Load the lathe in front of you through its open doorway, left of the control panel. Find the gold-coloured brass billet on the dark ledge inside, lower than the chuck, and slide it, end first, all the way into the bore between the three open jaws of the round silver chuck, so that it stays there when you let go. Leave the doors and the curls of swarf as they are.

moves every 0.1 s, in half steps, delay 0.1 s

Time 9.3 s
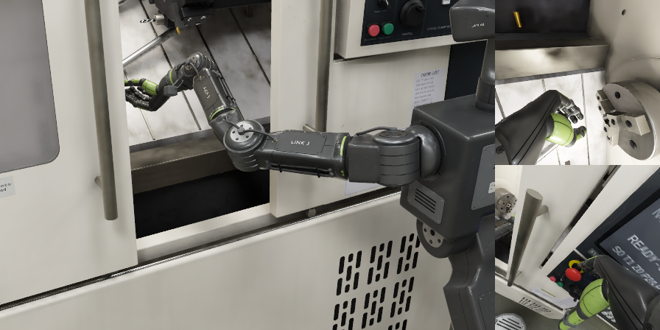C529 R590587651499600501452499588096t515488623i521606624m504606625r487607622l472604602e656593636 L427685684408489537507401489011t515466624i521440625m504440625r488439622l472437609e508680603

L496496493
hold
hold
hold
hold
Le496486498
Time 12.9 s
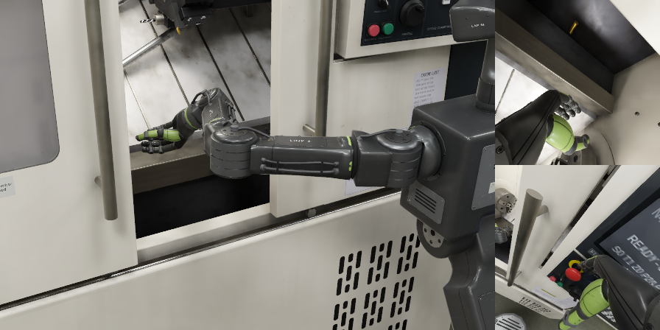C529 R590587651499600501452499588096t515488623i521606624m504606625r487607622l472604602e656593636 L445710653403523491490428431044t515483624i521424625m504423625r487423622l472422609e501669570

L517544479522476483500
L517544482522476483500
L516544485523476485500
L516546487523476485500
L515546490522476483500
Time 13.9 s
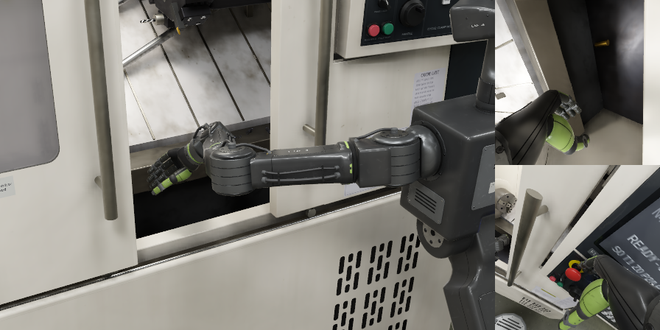C529 R590587651499600501452499588096t515488623i521606624m504606625r487607622l472604602e656593636 L452737646425558468511463408044t515483624i521424625m504423625r487423622l472422609e501677568

L514546503522474486500e501514513
L513542506522474486500e502518511
L512542507521474484500e503520515
L514542510522474486500e502518518
L512540511522474486500e503516515
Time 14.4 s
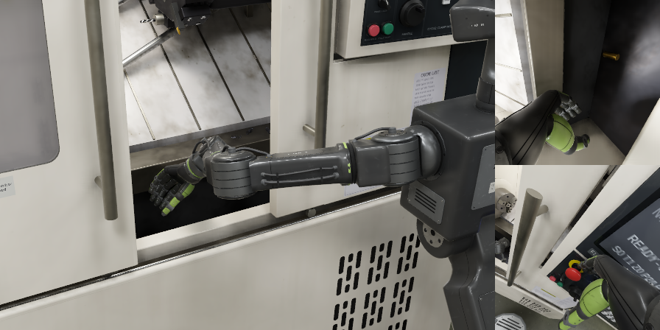C529 R590587651499600501452499588096t515488623i521606624m504606625r487607622l472604602e656593636 L456752648445576465532481407044t515483624i521424625m504423625r487423622l472422609e502682573

L513540513520474487500e505524518
L514536515520472487500e506526520
L515536516520472487500e506522520
L514534517520472487500
L515530519520472487500
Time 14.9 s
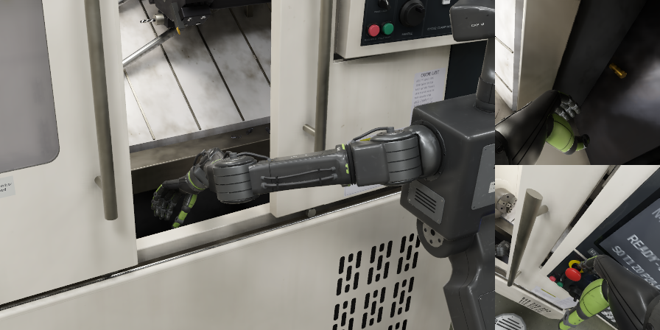C529 R590587651499600501452499588096t515488623i521606624m504606625r487607622l472604602e656593636 L460763653465588469554492416044t515483624i521424625m504423625r487423622l472422609e503688578

L516530521520472487500
L517528522520472487500
L516526521520472487500
L517524522518470488500
L518520524520470490500
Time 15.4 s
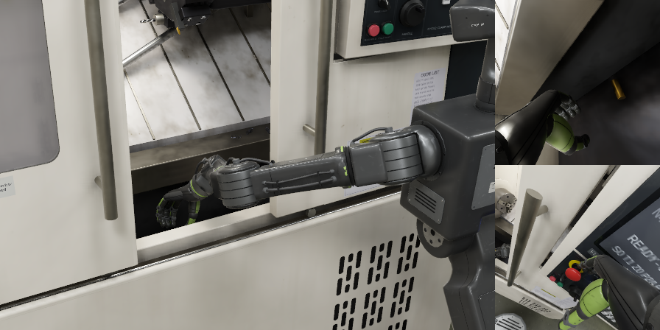C529 R590587651499600501452499588096t515488623i521606624m504606625r487607622l472604602e656593636 L465772659484597479575498434044t515483624i521424625m504423625r487423622l472422609e506694584

L518518524520470490500
L519514526518470488500
L523512528518470488500
L522510526518470491500
L523508528518470491500
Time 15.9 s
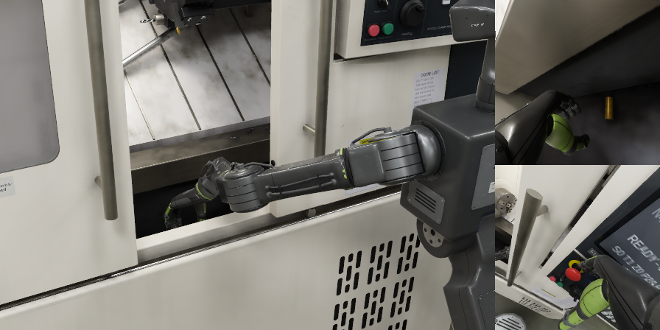C529 R590587651499600501452499588096t515488623i521606624m504606625r487607622l472604602e656593636 L470777667498600494591499458044t515483624i521424625m504423625r487423622l472422609e509700589

L523504528517472489500e510510522
L522500524515474490500e508506519
L519498519513478494500
L516498514509484496500
L511498510505490497500
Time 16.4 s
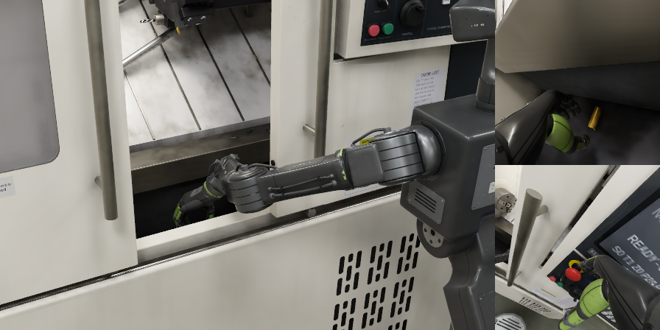C529 R590587651499600501452499588096t515488623i521606624m504606625r487607622l472604602e656593636 L475778674505600508598496479044t515483624i521424625m504423625r487423622l472422609e511702593

hold
hold
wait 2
L499502510
L495510522
L495518522
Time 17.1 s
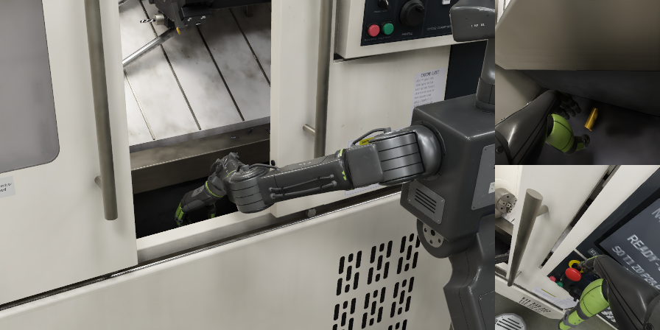C529 R590587651499600501452499588096t515488623i521606624m504606625r487607622l472604602e656593636 L475779676506599509598496481044t515483624i521424625m504423625r487423622l472422609e513703597

L496520517
L500524507
L503524501
L503518498
L502512499
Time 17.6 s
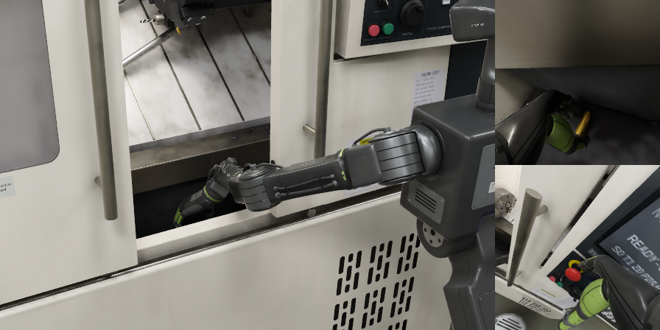C529 R590587651499600501452499588096t515488623i521606624m504606625r487607622l472604602e656593636 L474785679506599509598495480044t515483624i521424625m504423625r487423622l472422609e516706602

hold
hold
Lt500493500i500506500m500505501r500507500l501506500
Lt500487500i500512500m500511501r500513500l501512500
Lt500487500i500512500m500511500r500513500l500512500
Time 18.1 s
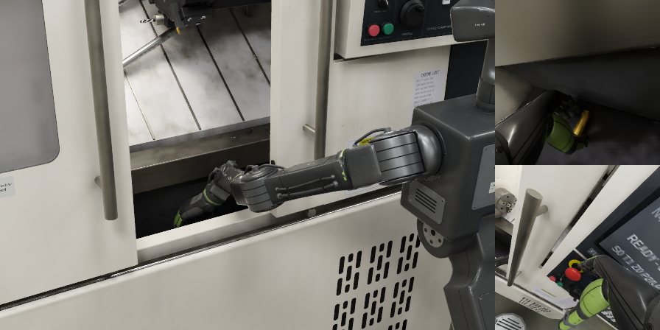C529 R590587651499600501452499588096t515488623i521606624m504606625r487607622l472604602e656593636 L474787679506599509598496480038t515479625i521427625m504426625r487427622l472425609e517707603

Lt500489500i500511500m500512500r500506499l500511500
Lt501494498i500503499m500499500l500502500
Lt502485494i499506497m500499499
Lt503478490i499511495m500499498
Lt502481492m500501499
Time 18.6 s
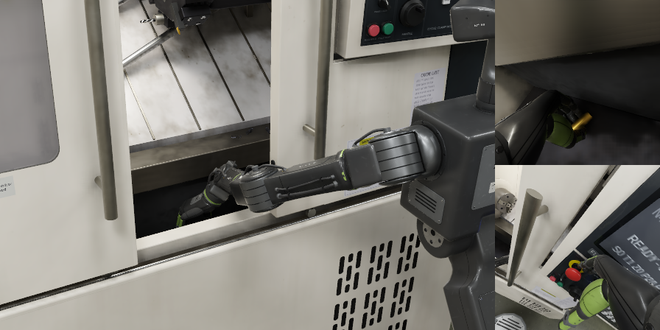C529 R590587651499600501452499588096t515488623i521606624m504606625r487607622l472604602e656593636 L474787679506599509598496480015t516465623i521435625m504436624r487436621l472435609e517707603

Lt502482493i500517495m500507499r500504500l500503500
Lt502483494
Ll500503500
L503496498t502480492i499517494m500508497r500502500l500503500
L503484491
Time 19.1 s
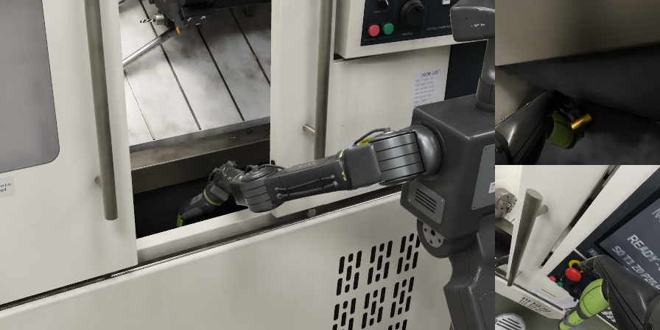C529 R590587651499600501452499588096t515488623i521606624m504606625r487607622l472604602e656593636 L474787679506599509598496480013t515465623i522437625m504437624r487439621l472438609e517707602

L500470481501500502500
L493460474500506504500t503478492r500502500
L490456470498516508500
L487450465497524514500e468468447
L482446461496530519500
